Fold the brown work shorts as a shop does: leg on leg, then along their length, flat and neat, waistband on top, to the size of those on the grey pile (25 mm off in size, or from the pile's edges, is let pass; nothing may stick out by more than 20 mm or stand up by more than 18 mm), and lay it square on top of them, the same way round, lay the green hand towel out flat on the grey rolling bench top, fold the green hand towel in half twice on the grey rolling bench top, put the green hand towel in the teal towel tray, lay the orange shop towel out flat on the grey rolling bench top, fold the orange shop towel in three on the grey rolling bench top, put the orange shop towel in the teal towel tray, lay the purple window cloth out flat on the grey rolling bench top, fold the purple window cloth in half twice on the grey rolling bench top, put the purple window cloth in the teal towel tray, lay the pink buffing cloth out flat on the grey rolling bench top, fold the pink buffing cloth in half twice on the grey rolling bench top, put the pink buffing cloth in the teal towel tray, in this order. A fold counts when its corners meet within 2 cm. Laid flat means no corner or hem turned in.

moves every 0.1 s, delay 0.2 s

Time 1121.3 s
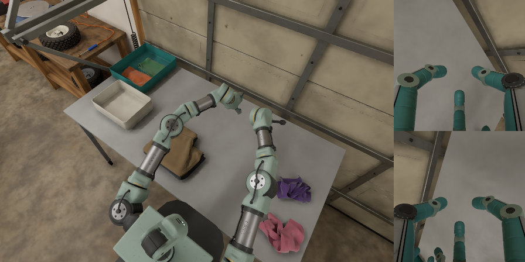C557 R590730412532581549442558443044t500470646i526516646m474515647e562689313 L559730442541581543556441559045t500530647i527485647m474485647e478689375

B497467497
B498473498
B498479498
B499484498
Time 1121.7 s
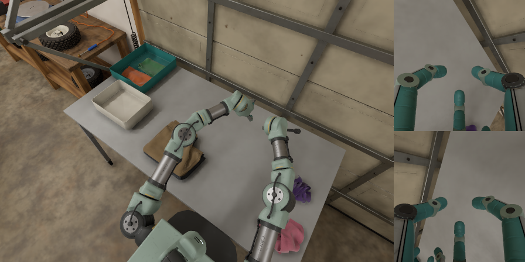C557 R602730402533581549441558444044t500470646i526516646m474515647e573689303 L572730432541581542556441558045t500530647i527485647m474485647e489689366

B499490499
B499495500
hold
hold
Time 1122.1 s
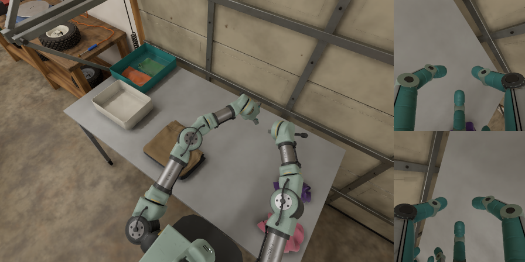C557 R606730399533581549441558444044t500470646i526516646m474515647e577689300 L576730429541581542556441558045t500530647i527485647m474485647e493689363

hold
hold
hold
R504497489500499501500 L502499491501501500500
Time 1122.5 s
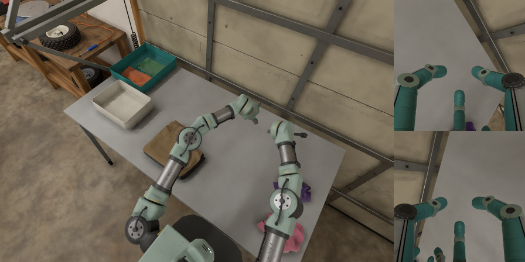C557 R605730399533581548441558444044t500470646i526516646m474515647e577689300 L575730429541581542556441558045t500530647i527485647m474485647e493689363

R509495481 L504500485501503500500
R517491470500498502500 L507502477502505501500
R521489462500496503500 L511503472502506501500
R527487454499495505500 L515504468502507501500
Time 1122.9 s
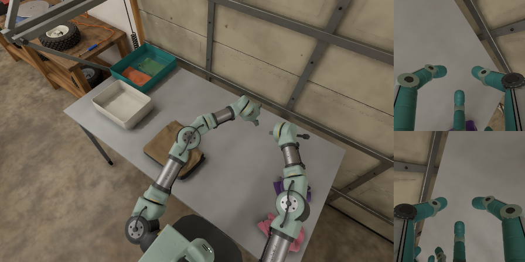C557 R608729394532581549441557443044t500470646i526516646m474515647e584685294 L577731425542580542558441555045t500530647i527485647m474485647e491687363

R529487449499495505500 L517505466503508501500
R529488447499495505500 L519507463503510501500
R526489447499494506500 L520507462503510501500
R524489447498494506500 L521508462503511501500
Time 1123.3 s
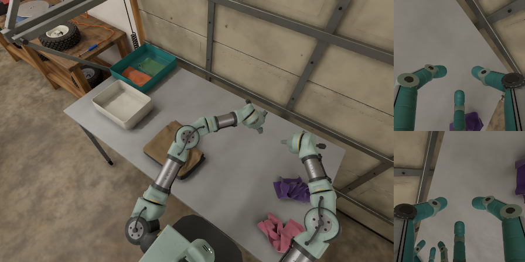C557 R619725377524583550442554439044t500470646i526516646m474515647e601679277 L583733414545580540564440547045t500530647i527485647m474485647e491685362

R522491447498493506500 L521508462503511502500
R519492447498493506500 L522509461504512502500
R516493448498493507500 L523509460505514501500
R512494452499495508500 L523509462507516501500
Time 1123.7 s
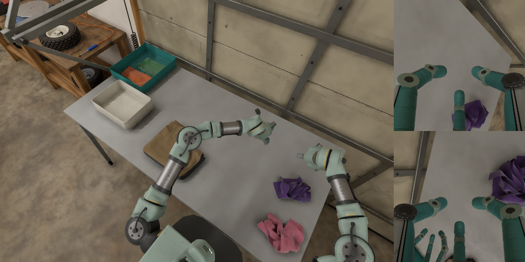C557 R627722358514586550443548433044t500470646i526516646m474515647e613678258 L591737400549579537572440535045t500530647i527485647m474485647e494685361

R508497456500497508500 L522510465508517501500
R506500459501498507500 L521510468508517500500
R504501460501498507500 L520511470508517500500
R503500461501498507500 L519513470508517500500
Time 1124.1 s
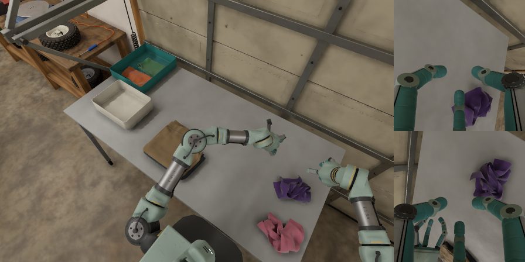C557 R631721342503586550443543430044t500470646i526516646m474515647e620680243 L601741387555577534578438514045t500530647i527485647m474485647e498686358

R502498462500498507500 L518515470509518500500
R501497463500498507500 L518516470509518500500
R499497464500498507500 L518516472509518500500
R497498465501498507500 L519517473509517500500
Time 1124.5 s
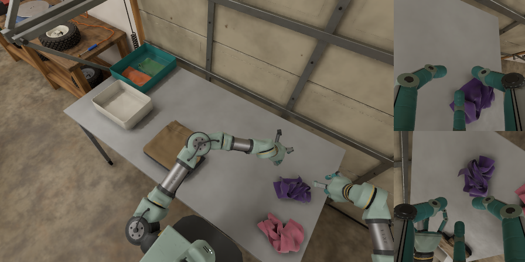C557 R633721329496586551441539429044t500470646i526516646m474515647e624682232 L608745378561574529578438493045t500530647i527485647m474485647e501688357

R495498466501498507500 L520518474509517500500
R493499467501498507500 L519518474509517500500
R491499469501498507500 L518517475509517500500
R489499472500498507500 L516516478508516500500
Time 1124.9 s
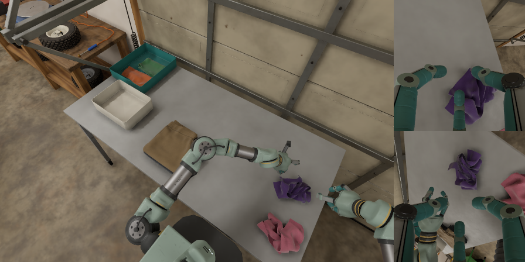C557 R632721315486584552439534428044t500470646i526516646m474515647e626687217 L617753367566571523574442466045t500530647i527485647m474485647e508694355

R489499475500498506500 L514515481507515500500
R489499480500499505500e499504485 L511512486505512500500
R490498485500499504500 L508509490504509499500
R493498492 L504504494
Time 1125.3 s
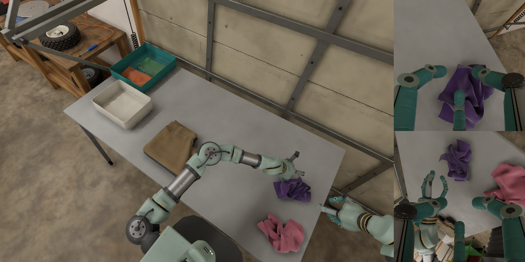C557 R628721306478582552438530427044t500470646i526516646m474515647e626690208 L623759359570570517566446448045t500530647i527485647m474485647e513700352

L500501497
hold
L498499499500500500500
hold
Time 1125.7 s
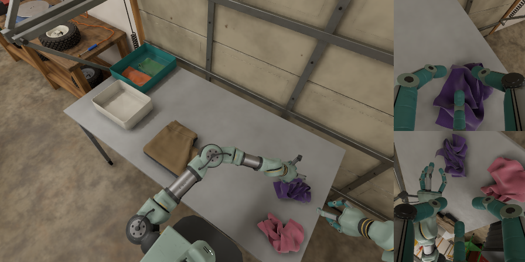C557 R627721304476582552438528427044t500470646i526516646m474515647e626690207 L624760358571569515563447444045t500530647i527485647m474485647e514702352

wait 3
R498498501 L497498500
R498498502 L497498501
R498498502
L498499501
R498498500
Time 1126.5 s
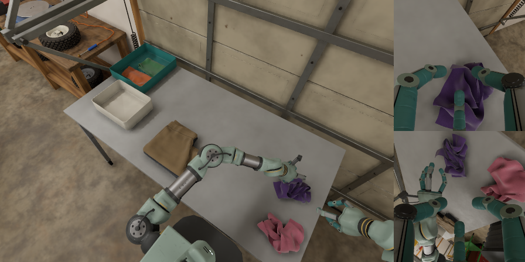C557 R627721304476582552438528427044t500470646i526516646m474515647e626690207 L624760358571569515563447444045t500530647i527485647m474485647e514702352

hold
hold
L500501500
L503504501
L508509501
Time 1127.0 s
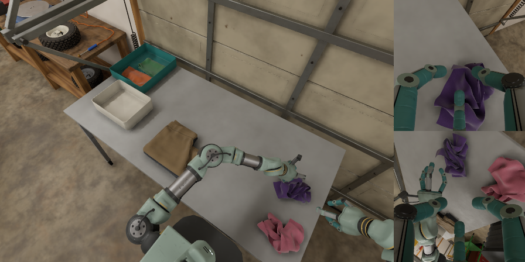C557 R627721305476582552438528427044t500470646i526516646m474515647e626690207 L625761359571569515564447444045t500530647i527485647m474485647e514702352

L512512502
L514515502501500500500
L515516502
L514515502
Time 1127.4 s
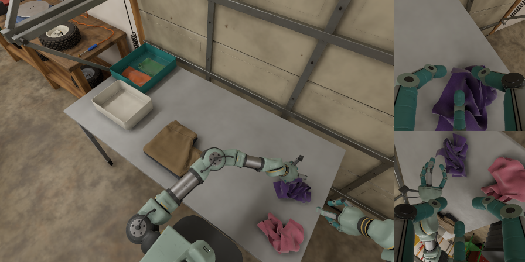C557 R627721305476582552438528427044t500470646i526516646m474515647e626690207 L629765360571569515564447444045t500530647i527485647m474485647e518708349

L514513502
L511511501
L508508501
L504503500
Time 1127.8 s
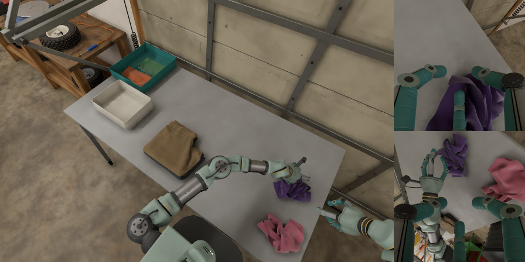C557 R627721305476582552438528427044t500470646i526516646m474515647e626690207 L634770361571569515564447443045t500530647i527485647m474485647e523714345

hold
L498498499
hold
hold
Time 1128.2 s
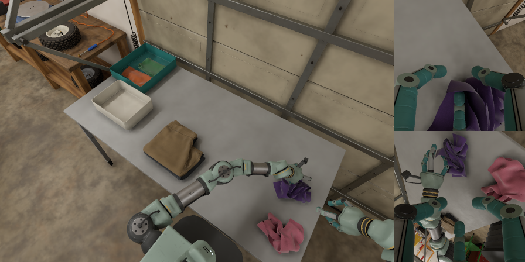C557 R627720305476582552438528427044t500470646i526516646m474515647e626690207 L637772361571569515564447444045t500530647i527485647m474485647e526718341

L497498499500501500500
Lt500496500i495503500m505503500
Lt500495500
Lt500495500i495503500m505503500
Lt500495500i494503499m505503499
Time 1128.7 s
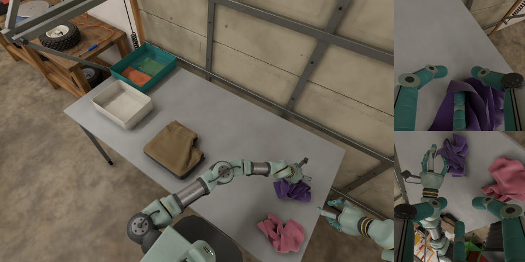C557 R627721305476582552438528427044t500470646i526516646m474515647e626690207 L637772361571569515563448443038t500527647i524487647m477487647e526718341

Lt500495500i495503500m505503500
Lt500495500i495503500m505503500
Lt500495500i495503500m505503500
Lt500495500i495503500m505503500
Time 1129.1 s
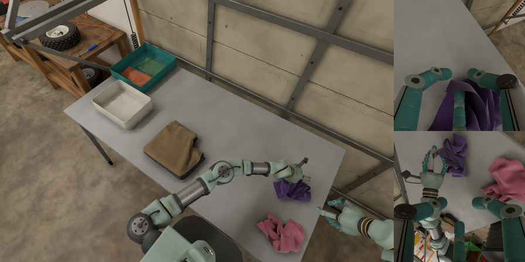C557 R627721305476582552438528427044t500470646i526516646m474515647e626690207 L637772361571569515563447443027t500522647i519489647m482489647e526718341

Lt500495500i495503500m505503500
Lt500495500i495503500m505503500
Lt500495500i495503500m505503500
Lt500495500i495503500m505503500
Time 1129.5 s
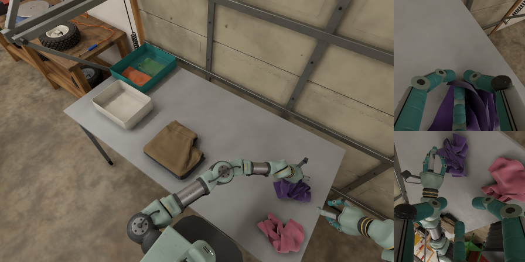C557 R627721305476582552438528427044t500470646i526516646m474515647e626690207 L637772361571569515563447443014t500515647i513493647m487493647e526718341

Lt500495500i495503499m505503499
Lt500495500i494503499m506503499
Lt500495500i494503499m506503499
Lt500494499
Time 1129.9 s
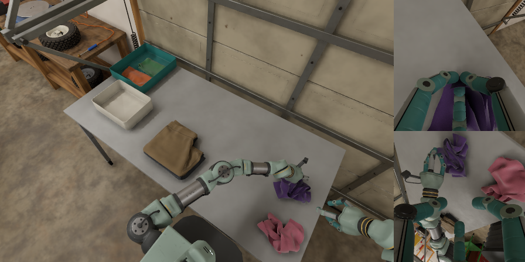C557 R627721305476582552438528427044t500470646i526516646m474515647e626690207 L637772361571569515563447443003t500510648i508496648m492495648e526718341

Lt500492499i493504499m503502499
Lt500494497i493504496m507505496
Lt500490495i488507493m513508493
Lt500487493i484509490m518511490
Li483509490
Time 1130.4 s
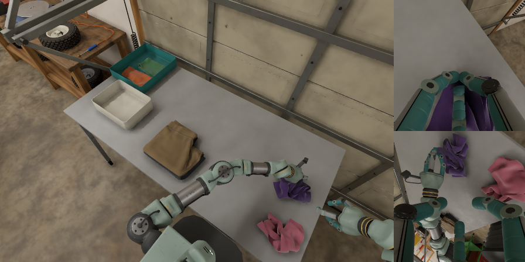C557 R627721305476582552438528427044t500470646i526516646m474515647e626690207 L637772361571569515563447443002t500508649i507496649m492494649e526718341

Lm517511490
hold
hold
hold
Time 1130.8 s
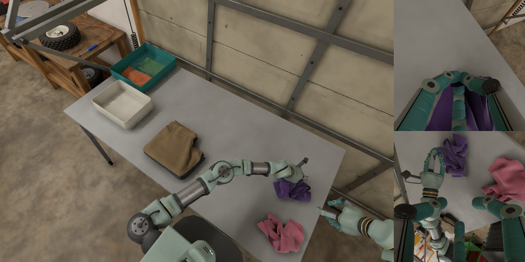C557 R627721305476582552438528427044t500470646i526516646m474515647e626690207 L637772361571569515563447443000t500507648i507500648m493494649e526718341

Li484505491
L496498498
hold
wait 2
L494492500
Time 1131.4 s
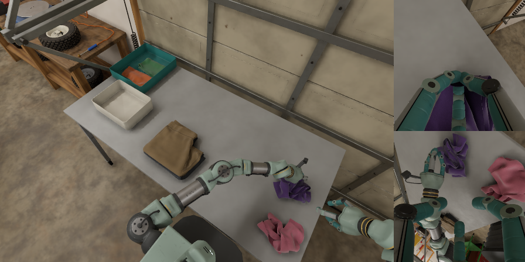C557 R627721305476582552438528427044t500470646i526516646m474515647e626690207 L636772361571569515563447443000t500507648i507500648m493494649e525718341

L490485500
L485475500
L480469499500499500500
L476463500
L473460500e478461516
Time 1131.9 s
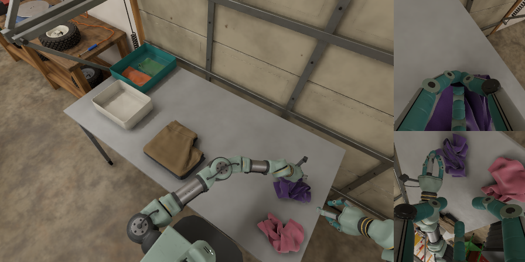C557 R627721305476582552438528427044t500470646i526516646m474515647e626690207 L634768361571569515563447443000t500507648i507500648m493494649e523714344

L470460501499497503500
L469460501498494507500
L467462500498491510500
L467463500498490511500
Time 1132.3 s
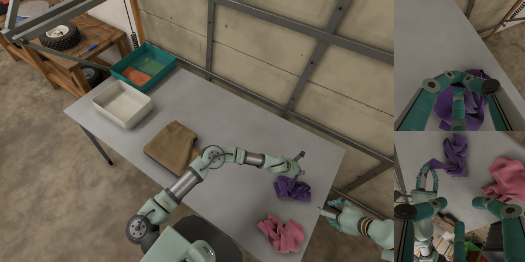C557 R627720305476582552438528427044t500470646i526516646m474515647e626690207 L624753361569570517566448445000t500507648i507500648m493494649e513695351

L467464502498490512500
L467464504497489512500
L467465504497489513500
L466466504497489512500
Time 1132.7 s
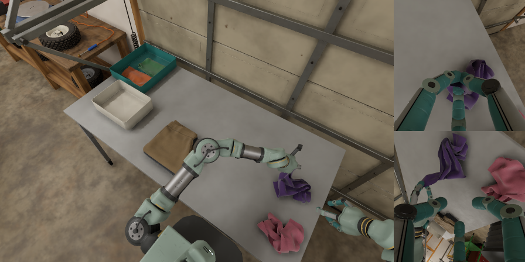C557 R627721304476582552438528427044t500470646i526516646m474515647e626690207 L612740362556579522578457455000t500507648i507500648m493494649e508681349

L465468504497490512500
L465469505497489511500
L464469506497489511500
L464468505497489511500
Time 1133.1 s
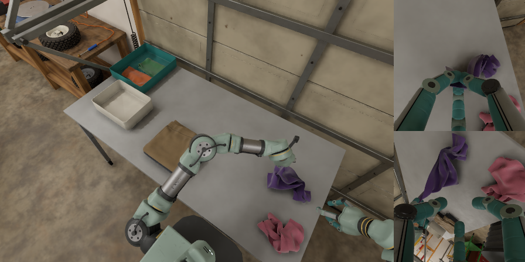C557 R627721304476582552438528427044t500470646i526516646m474515647e626690207 L600729364541588526589468468000t500507648i507500648m493494649e504671345

L465471505497490510500
L468475505497491509500
L474481504498492507500
L481485503498494506500
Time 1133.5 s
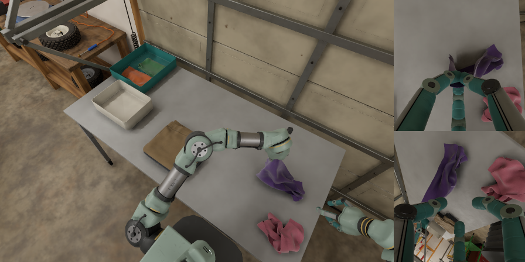C557 R627720304476582552438528427044t500470646i526516646m474515647e626690207 L587718366526593526596479482000t500507648i507500648m493494649e501663342

L489491501
L494495500
hold
hold
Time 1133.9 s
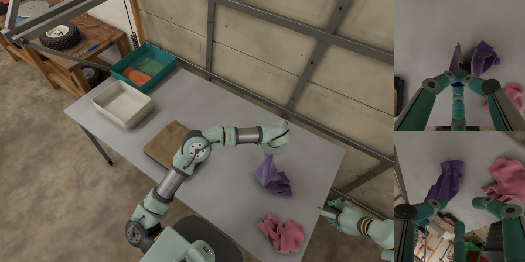C557 R627720305476582552438528427044t500470646i526516646m474515647e626690207 L581714367518595526598484489000t500507648i507500648m493494649e500661340

L498499500
hold
hold
L499500500
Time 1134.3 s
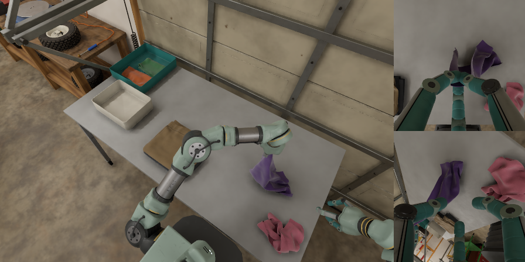C557 R627721305476582552438528427044t500470646i526516646m474515647e626690207 L581714367518595526598485489000t500507648i507500648m493494649e500661340

L499500501
hold
hold
hold
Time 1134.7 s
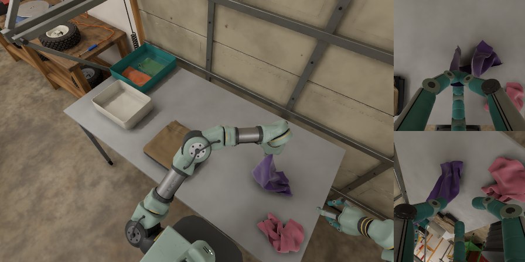C557 R627721305476582552438528427044t500470646i526516646m474515647e626690207 L581714367518595526598485489000t500507648i507500648m493494649e501661340

hold
hold
hold
hold
